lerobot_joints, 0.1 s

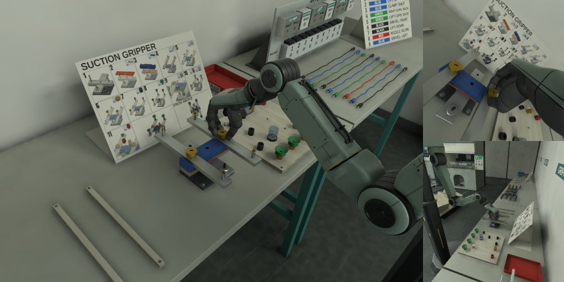R joints 73 11 105 5 -78 -10, 277 -533 103, -1 -5 -100, 45 -89 4, 18, tips 17 38 147, 32 75 150, 8 75 149, -13 50 69. Torso joints 749. Base. Camera 611 143 669, -32 -71 -62, -93 36 6
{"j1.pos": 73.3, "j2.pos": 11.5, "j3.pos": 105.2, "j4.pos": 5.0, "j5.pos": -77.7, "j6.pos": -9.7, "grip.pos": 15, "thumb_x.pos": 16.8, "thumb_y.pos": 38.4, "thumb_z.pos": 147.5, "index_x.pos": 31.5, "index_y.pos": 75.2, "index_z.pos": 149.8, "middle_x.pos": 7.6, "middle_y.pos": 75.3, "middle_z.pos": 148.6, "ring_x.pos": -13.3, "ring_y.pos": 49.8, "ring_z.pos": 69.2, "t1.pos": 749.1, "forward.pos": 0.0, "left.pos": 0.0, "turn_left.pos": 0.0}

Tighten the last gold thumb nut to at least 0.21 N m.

{"j1.pos": 68.2, "j2.pos": 11.1, "j3.pos": 105.8, "j4.pos": -9.3, "j5.pos": -78.5, "j6.pos": 9.8, "grip.pos": 2, "thumb_x.pos": 24.5, "thumb_y.pos": 67.2, "thumb_z.pos": 136.5, "index_x.pos": 28.6, "index_y.pos": 59.4, "index_z.pos": 144.6, "middle_x.pos": 7.7, "middle_y.pos": 63.6, "middle_z.pos": 144.0, "ring_x.pos": -13.2, "ring_y.pos": 50.4, "ring_z.pos": 67.8, "t1.pos": 749.1, "forward.pos": 0.0, "left.pos": 0.0, "turn_left.pos": 0.0}
